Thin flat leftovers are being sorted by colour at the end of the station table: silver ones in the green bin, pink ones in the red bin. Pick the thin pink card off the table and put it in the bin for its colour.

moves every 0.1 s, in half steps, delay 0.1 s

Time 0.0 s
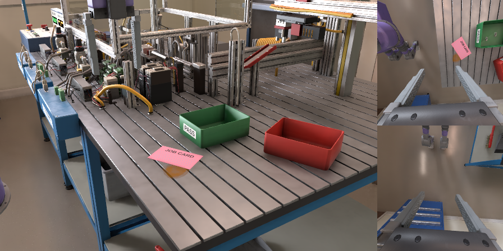C526 R420541280500600500586500550080e344522326 L461551421500600500586500550080e366502383

hold
L512512510498496498500
L532530524493492495500
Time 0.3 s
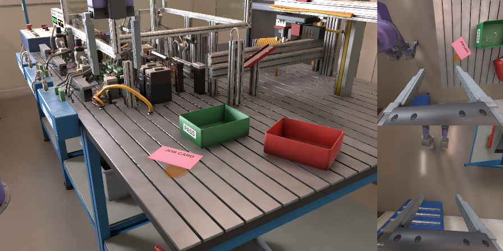C526 R420541280500600500586500550080e344522326 L461551422500600500586500551080e366502383

L550548537487486492500
L561560547482480489500
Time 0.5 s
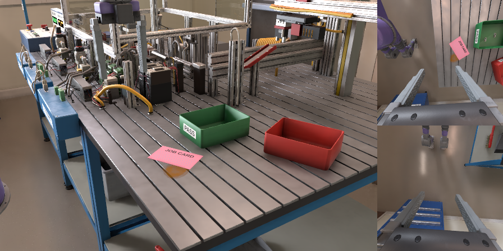C526 R420541280500600500586500550080e344522326 L466555425503600497584500554080e369502384

L561566547480476486500
L556566540480474484500
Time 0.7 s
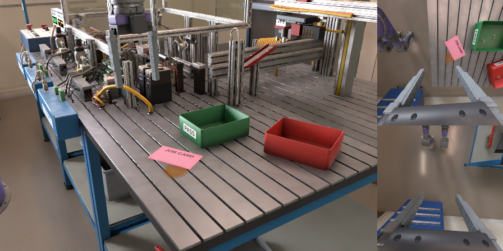C526 R420541280500600500586500550080e344522326 L472562430508599490580500561080e374501386

L549566533481474480500
L545570530481474480500
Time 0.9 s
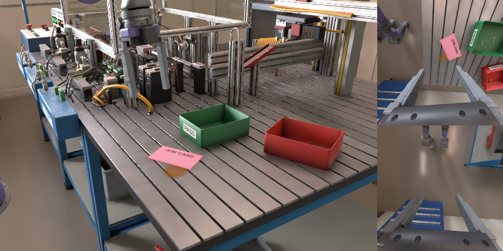C526 R420541280500600500586500550080e344522326 L478569434515598484573500568080e380501388

L542574528481474478500
L539578523483474479500
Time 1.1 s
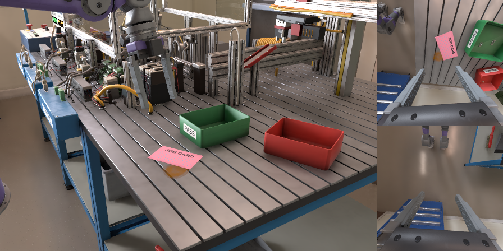C526 R420541280500600500586500550080e344522326 L483577437524595479567500575080e383501391

L531586520485476479500
L526592515487476479500
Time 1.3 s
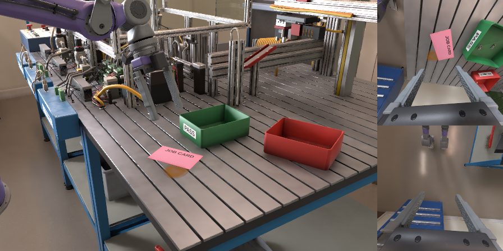C526 R420541280500600500586500550080e344522326 L487585439533591475559500581080e387501393

L518592511489480482500
L511584508492486488500
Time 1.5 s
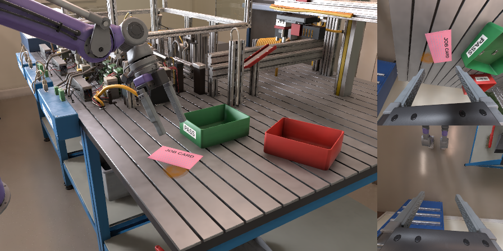C526 R420541280500600500586500550080e344522326 L489596441542587474552500585080e391502396

L506570503
L502556500500498498500
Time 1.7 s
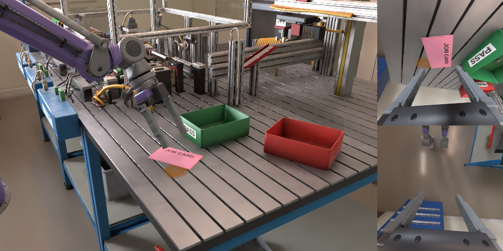C526 R420541280500600500586500550080e344522326 L490604442546585474548500588080e395503399

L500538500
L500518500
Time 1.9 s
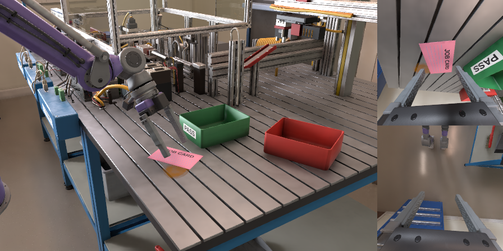C526 R420541280500600500586500550080e344522326 L490610441547584474548500588080e399503402

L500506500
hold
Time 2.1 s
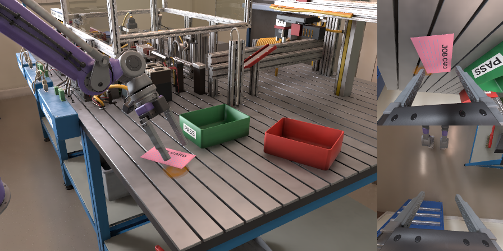C526 R420541280500600500586500550080e344522326 L490611441547584474548500588080e400504403

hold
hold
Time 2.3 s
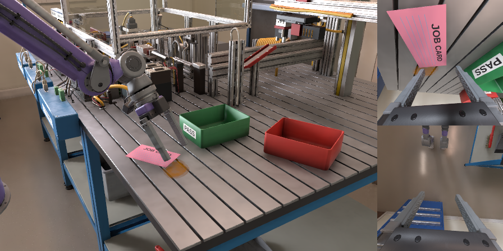C526 R420541280500600500586500550080e344522326 L490611441547585474548500588080e400504403

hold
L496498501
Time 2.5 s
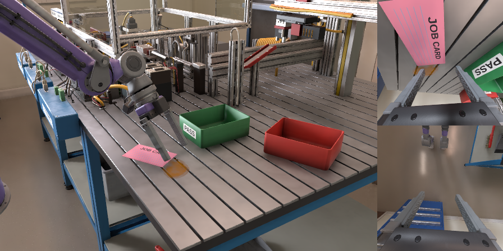C526 R420541280500600500586500550080e344522326 L490611441547585475548500588080e400504403

L479494506
L457490511
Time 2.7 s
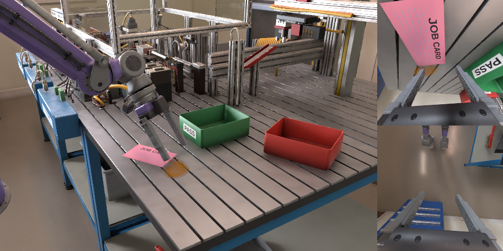C526 R420541280500600500586500550080e344522326 L490611442547585475548500588080e400504403

L445490511
L446496509
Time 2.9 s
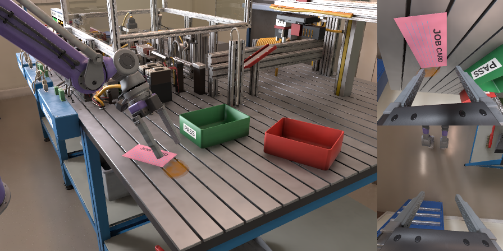C526 R420541280500600500586500550080e344522326 L484610443547585474548500588080e397503402

L456504506
L468510507
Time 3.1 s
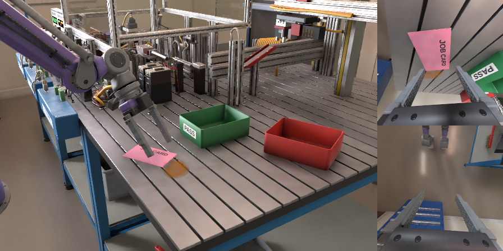C526 R420541280500600500586500550080e344522326 L479610444547584474548500588080e394502400

L483510503
L496506501
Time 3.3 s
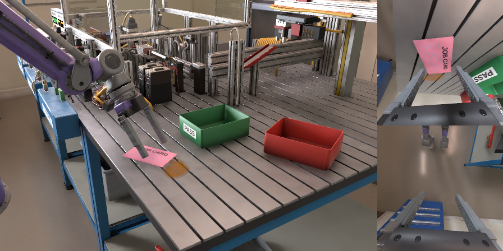C526 R420541280500600500586500550080e344522326 L476611444547584475548500588080e394502400

L500504500
hold
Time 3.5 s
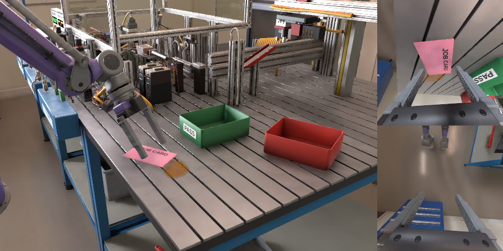C526 R420541280500600500586500550080e344522326 L476611444547585474548500588080e394502400

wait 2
L498500500
L494504499
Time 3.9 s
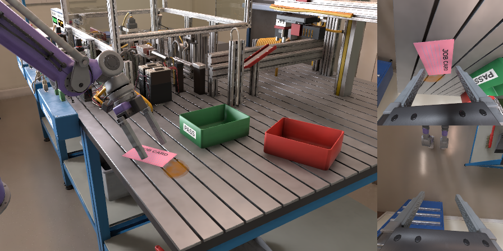C526 R420541280500600500586500550080e344522326 L476611444547585475548500588080e394502401

L490506500
L490506500
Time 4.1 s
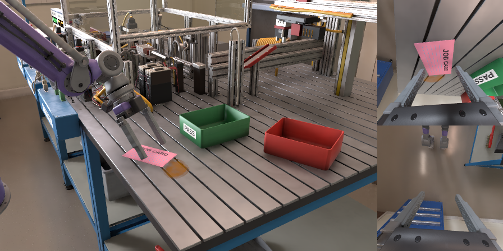C526 R420541280500600500586500550080e344522326 L475612444547585475548500588080e394502401

L492504501500498500500
L494506501
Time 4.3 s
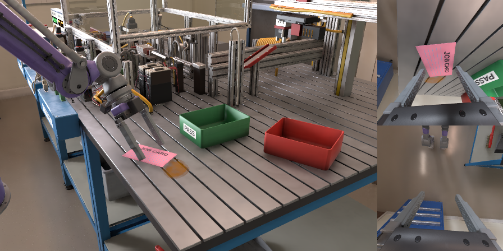C526 R420541280500600500586500550080e344522326 L474612444547585474548500588080e394502401

L496508501
L500510500
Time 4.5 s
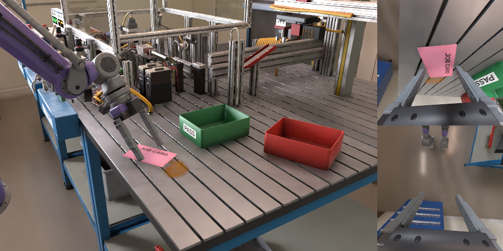C526 R420541280500600500586500550080e344522326 L473613444547585475547500588080e394502401

L502510500
L500510500
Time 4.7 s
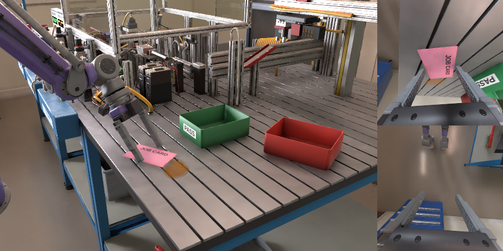C526 R420541280500600500586500550080e344522326 L473614444547585475547500588080e395502401

L500500500
hold
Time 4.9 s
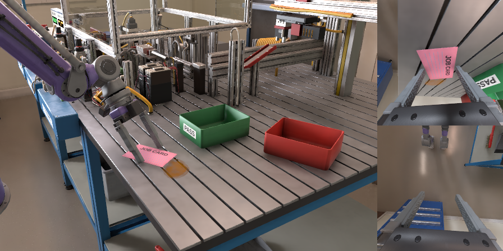C526 R420541280500600500586500550080e344522326 L473614444547584475547500588080e395502402

hold
hold
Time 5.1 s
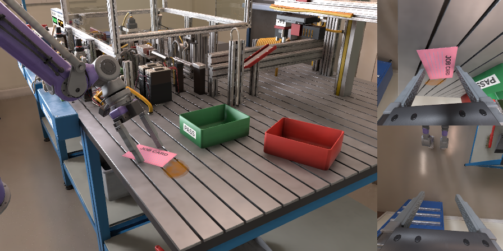C526 R420541280500600500586500550080e344522326 L473614445547585475547500588080e395502402

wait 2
L500500500500500500497
hold
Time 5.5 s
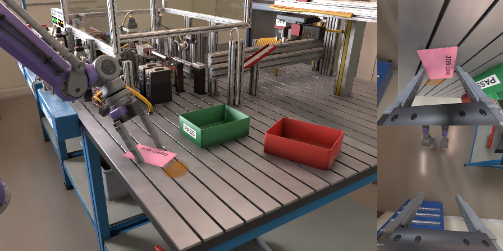C526 R420541280500600500586500550080e344522326 L473614444547585475547500588080e395502402

hold
L500500500500500500497
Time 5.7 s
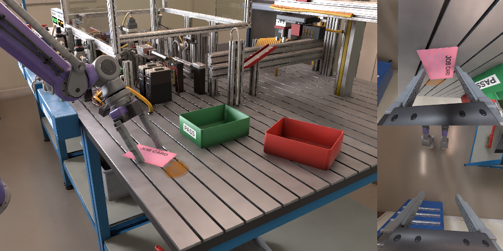C526 R420541280500600500586500550080e344522326 L473614444547585475547500588077e395502402

hold
L500500500500500500497
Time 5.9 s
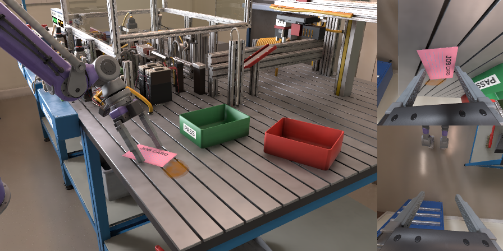C526 R420541280500600500586500550080e344522326 L473614444547585475547500588076e395502402

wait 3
L500494500
L500484500
L500468500
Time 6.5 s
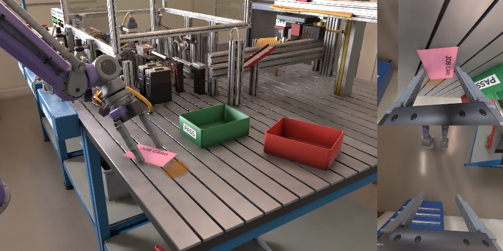C526 R420541280500600500586500550080e344522326 L473614444547585475547500588076e395502401

L498456500
L500448500
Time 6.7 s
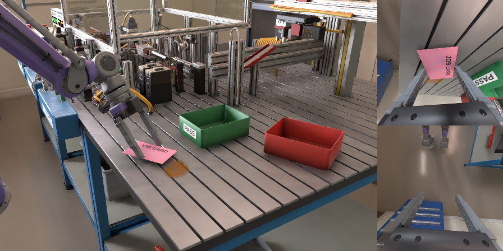C526 R420541280500600500586500550080e344522326 L473611444547585475547500588076e392502399

L500448500
L502464500
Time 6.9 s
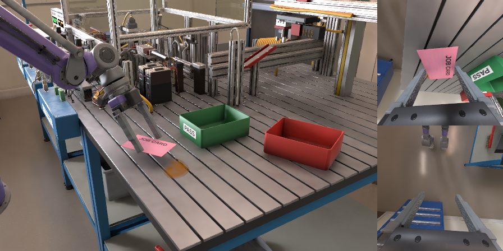C526 R420541280500600500586500550080e344522326 L473605444547585475547500588076e389501396

L500484500
hold
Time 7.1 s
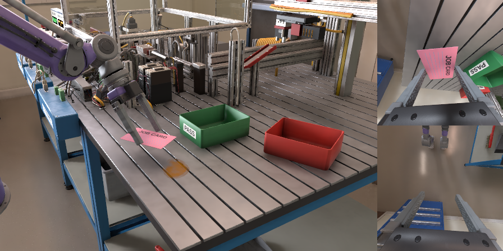C526 R420541280500600500586500550080e344522326 L473601444547585475547500588076e386501394

hold
L524482500
